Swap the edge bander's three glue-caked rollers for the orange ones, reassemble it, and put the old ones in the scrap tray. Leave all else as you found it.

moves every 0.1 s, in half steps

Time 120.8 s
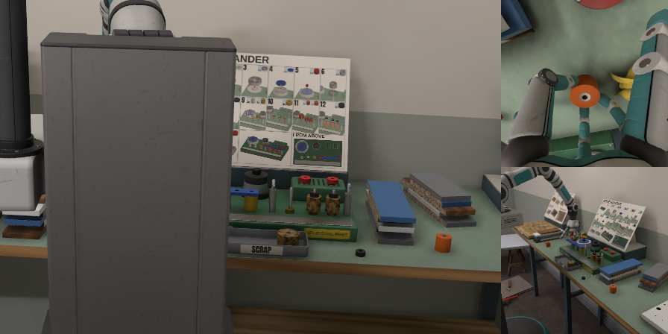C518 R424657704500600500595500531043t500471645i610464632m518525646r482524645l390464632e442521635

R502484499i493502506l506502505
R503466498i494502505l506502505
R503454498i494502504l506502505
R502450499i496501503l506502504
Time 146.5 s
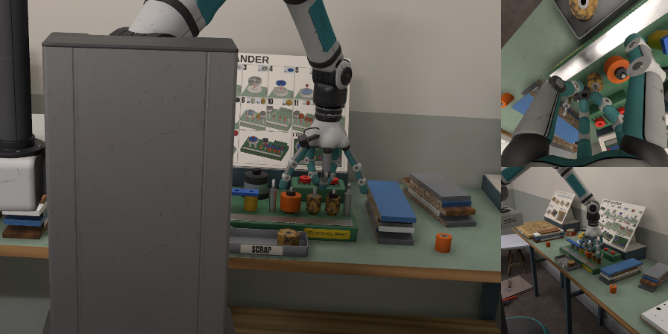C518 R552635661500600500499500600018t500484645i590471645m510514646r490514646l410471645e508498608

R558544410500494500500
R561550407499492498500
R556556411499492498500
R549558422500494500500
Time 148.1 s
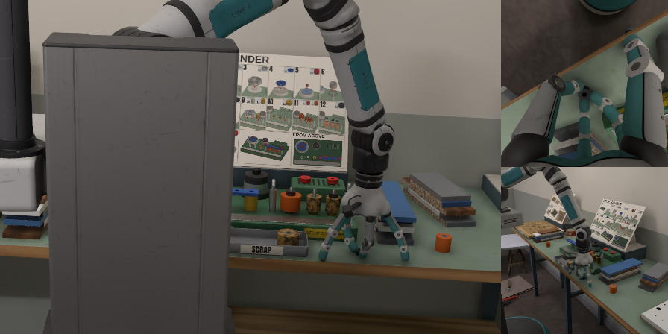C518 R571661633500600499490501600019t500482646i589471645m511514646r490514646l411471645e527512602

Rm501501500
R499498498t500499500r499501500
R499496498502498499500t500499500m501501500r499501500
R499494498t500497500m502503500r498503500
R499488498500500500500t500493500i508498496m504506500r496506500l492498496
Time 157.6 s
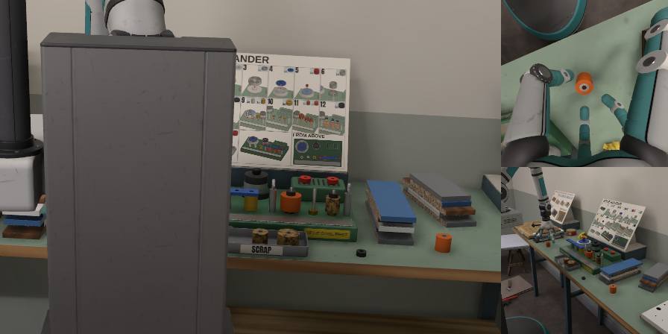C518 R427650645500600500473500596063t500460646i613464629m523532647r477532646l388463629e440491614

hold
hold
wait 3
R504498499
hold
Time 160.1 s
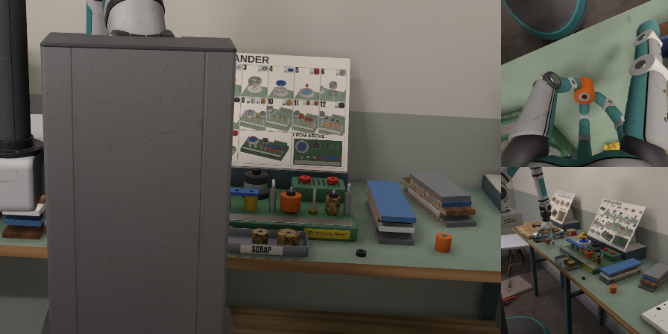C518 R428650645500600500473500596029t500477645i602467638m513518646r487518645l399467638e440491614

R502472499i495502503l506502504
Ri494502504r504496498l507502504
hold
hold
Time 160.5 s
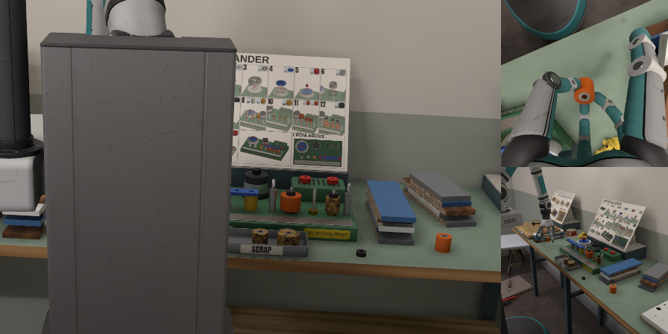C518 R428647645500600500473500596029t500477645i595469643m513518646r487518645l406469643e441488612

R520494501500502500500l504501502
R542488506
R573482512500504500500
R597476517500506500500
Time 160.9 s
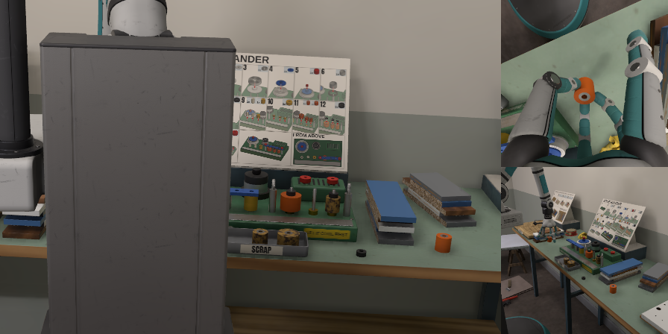C518 R437645647500600500475500597029t500477645i594469644m513518646r488518645l409470645e447487612

R613470519500508500500t500509496i500500499m495491495r504495497l502501501
R620468519500508500500t500510495m494490494r504493496
R621468521500508500500t500512495m493489494r505492496l501501500
R622468523501508497500t500513494i497501501r506492495
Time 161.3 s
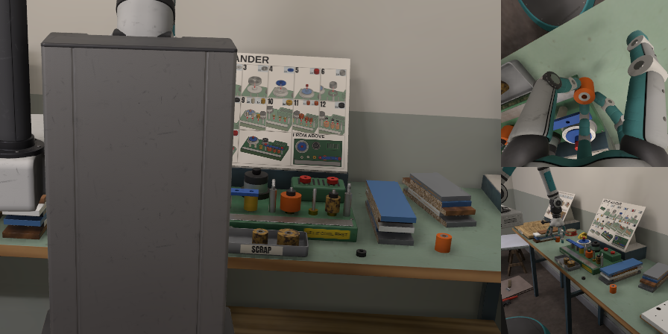C518 R462638652499600500481500598028t500477645i593470643m513518646r487517645l411471645e463483609

R625470523501508497500i496501502
R625468523499508498500
R624468522499508498500
R622468523501508497500
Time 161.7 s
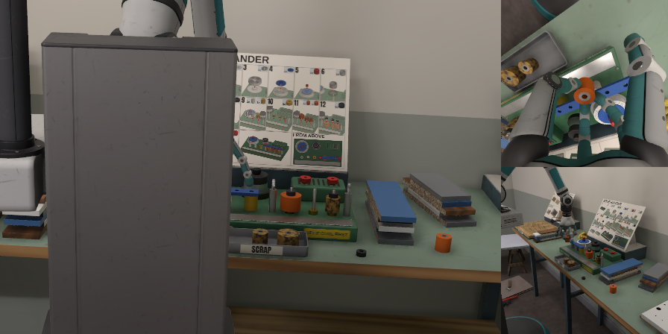C518 R489632657499600500487500599028t500477646i590471645m513518646r488517645l411471645e477482606

R622468523501508497500
R622470523499508498500
R622470523499508498500
R622470523501508497500
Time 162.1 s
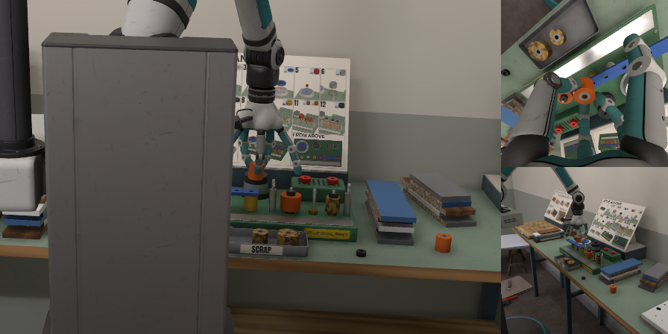C518 R516625663499600499493501600028t500477646i589471645m513518646r488517645l411471645e488484605

R621472521502508499500t500510495m494490495r504495497
R619478520500506500500t500512494m494489494r505494496
R600504518499506498500t500508496m495492496r503496498
R575530513501506497500
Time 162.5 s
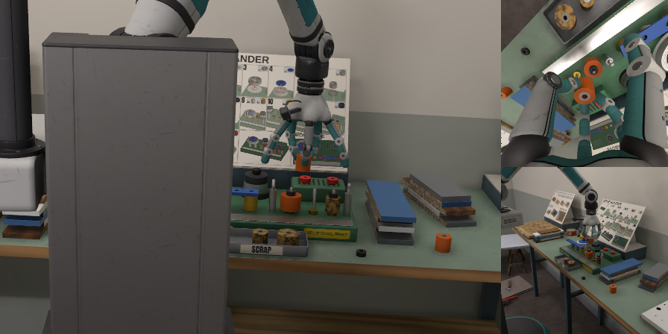C518 R542622667499600499498501600028t500477646i589471645m513518646r488517645l411471645e499490607

R543540508t500509495m494491494r504495497
R516536502501504497500t500511494m494489494r505494496
R502524499t500510495m495490495r504495497
R496510498t500508496m496492496r503496498
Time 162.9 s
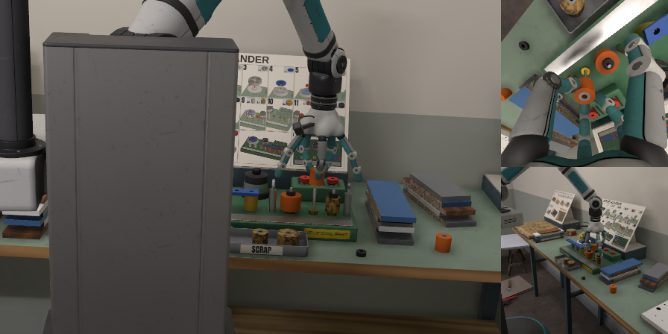C518 R548630669500600499501501600028t500477645i589471645m513517646r488517645l411471645e504496610

Rm495492496
R498500497
hold
R499498498
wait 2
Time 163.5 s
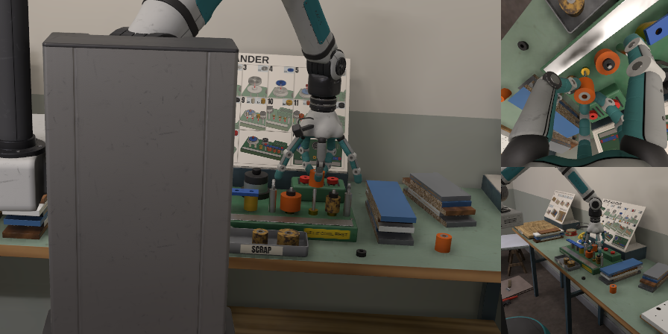C518 R548631669500600500501500600028t500477646i589471645m513518646r488517645l411471645e504497610

R496498498
R495498496
R496496498
hold
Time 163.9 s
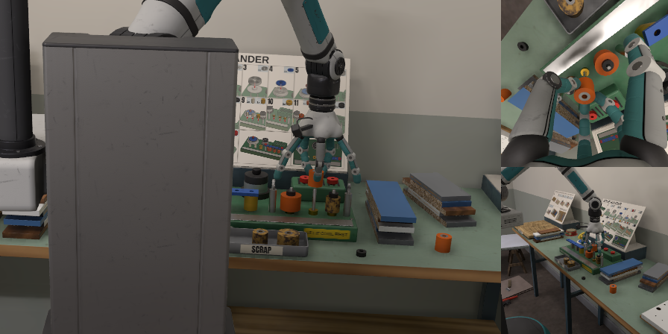C518 R547631669500600500501500600028t500477646i589471645m513518646r488517645l411471645e504496610

hold
hold
R498504497502500499500
R498510497
R498514497501500497500
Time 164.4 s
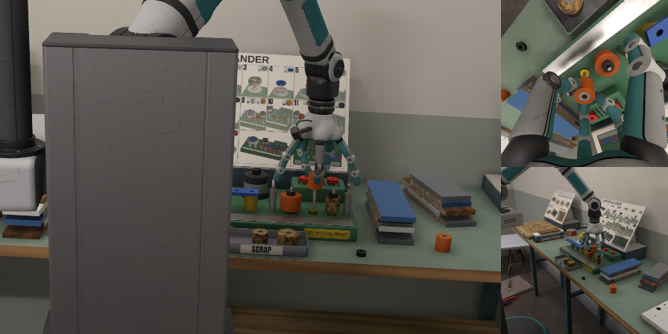C518 R547632669501600500501500600028t500477646i589471645m513518646r488517645l411471645e504497611

R499514498502500496500
R499508498
hold
hold
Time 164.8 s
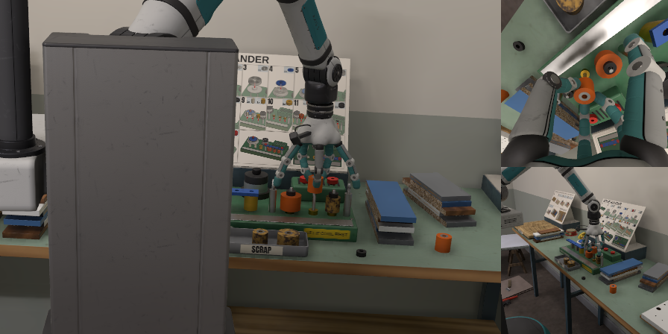C518 R547634669502600501501499600029t500477646i589471645m513518646r488517645l411471645e504498611

R499512498
R499526498
R499532498
R499532498
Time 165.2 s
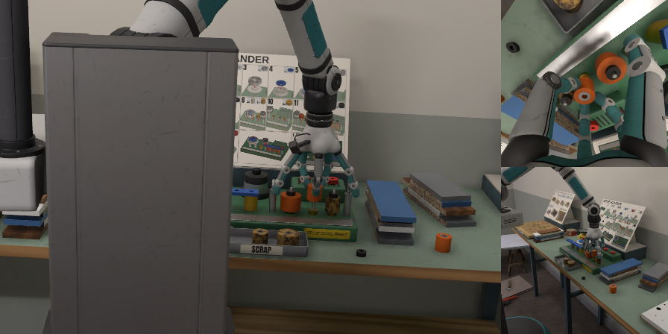C518 R547640669502600501501499600029t500477646i589471645m513518646r488517645l411471645e506501613

R499530498
R498528497
R498518497
R499510498
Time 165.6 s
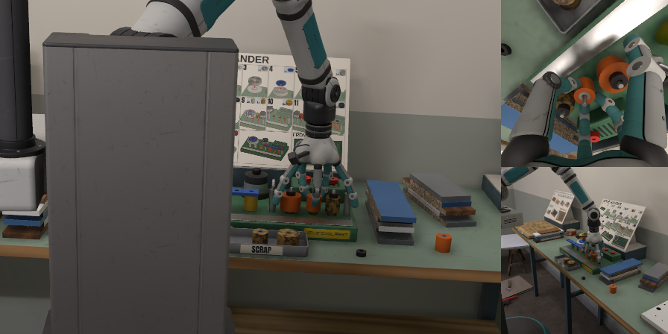C518 R547646669502600501501499600029t500477645i589471645m513518646r488517645l411471645e507504615

hold
Rm494491495
Rt501510496m493490494r504495497
Rt501508497m494492495r503497498
Rt501506497m495493496r502497498
Rt500502499m499498499r501499500
R499500498500498500500t500500499m501500500r500501500
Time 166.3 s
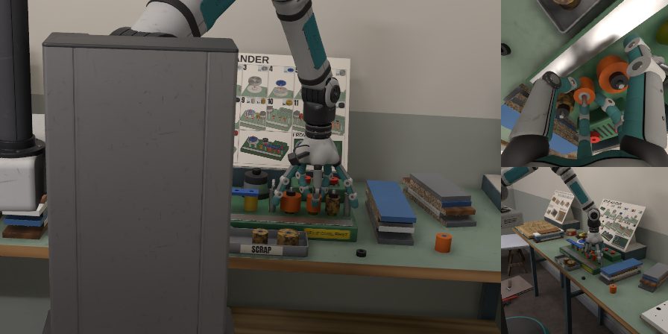C518 R547646669502600501501499600029t500476646i589471645m513518646r487517645l411471645e507505615

Rt500499500m501501500r500501500
Rr499501500
R499498498t500499500m501501500r499501500
R499496498t500497500m502503500r498503500
R499492498t500492500i508498496m505507500r495506500l492497496
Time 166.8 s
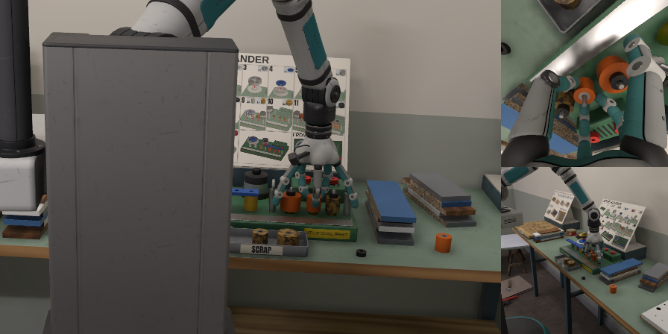C518 R547646669502600501500499600033t500474646i589471645m515520646r486519645l411471645e507505616

R498488497t500491500i513496492m505507500r495507501l487496493
R498476497t500494501i513496492m504506501r495506502l487496492
R499462496i513496491r497504501l487496491
R506446487i510497493l489496492
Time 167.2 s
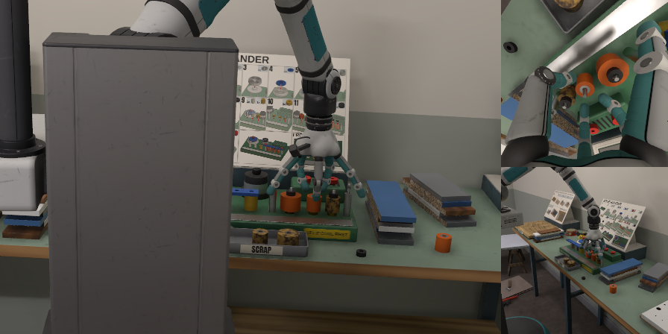C518 R547640668502600501500499600051t500466647i605466636m520527647r481526646l396466636e506501614

R515440476499496503500i508497494l490497492
R528456458499494503500i506498495l494498495
R539482439499494503500
R551508421499494503500l497499497
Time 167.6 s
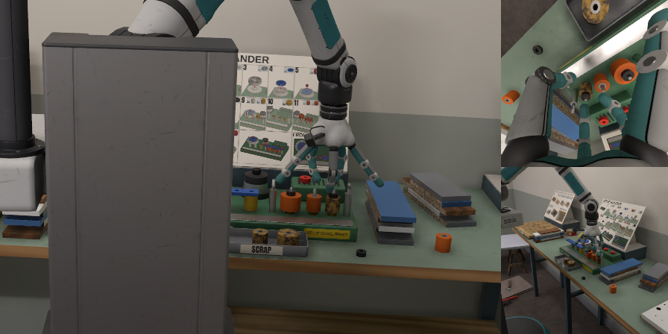C518 R555633658500600501496499600051t500466647i612464630m520527647r480527646l390464632e507495606

R560526408498492501500
R560538406498492501500i501500499
R556546411500492500500
R544556428499494498500
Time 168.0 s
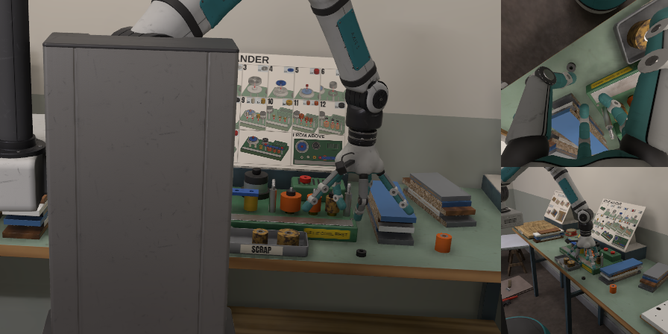C518 R568642638499600501490499599051t500466647i612464629m520527647r480527646l389464631e518498599

R529562450499494498500
R514556474
R505542490499498498500
R499524496499498498500
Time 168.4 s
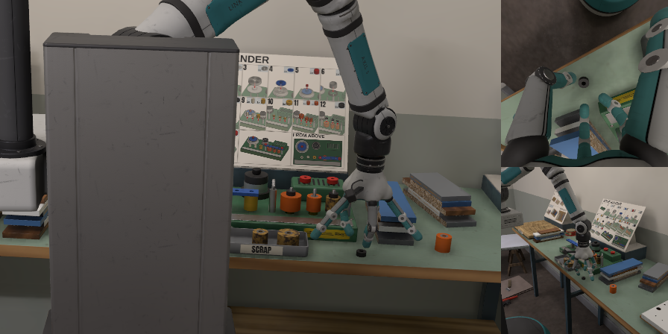C518 R571654633499600500487500599051t500466647i613464629m520527647r480527646l389464631e525506599

R498512497
R499502498
hold
hold
R499510498t500502500m499498500r501499500l498499498
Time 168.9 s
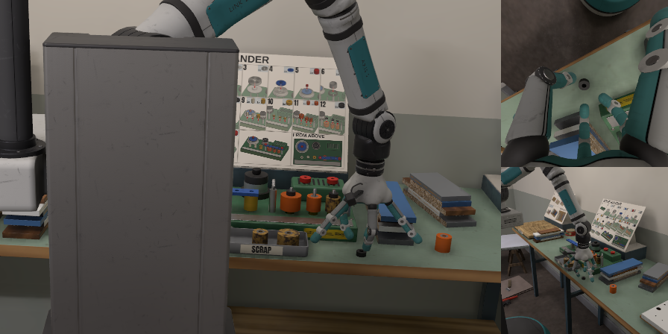C518 R571655633500600500487500599051t500466647i613464629m520527647r480527646l389464631e525507600

R502524499t500506500m497496500r503496500
R502530499t500509500m495493500r505494500
R499526498t500510500m493491500r506492500
R496516498t500511500m493490500r507491500
